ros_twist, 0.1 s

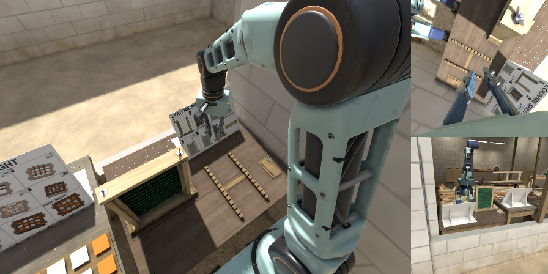R 446 -79 413, -8 -3 -100, 73 68 -8, 24. Base. Camera 112 182 948, 50 -34 -79, -54 -84 1

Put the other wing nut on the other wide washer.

twist: {linear: {x: -0.030, y: -0.194, z: -0.113}, angular: {x: 0.01, y: 0.02, z: 0.38}}
gripper: {position: 0.024}
cmd_vel: {linear: {x: 0.000, y: 0.000}, angular: {z: 0.00}}
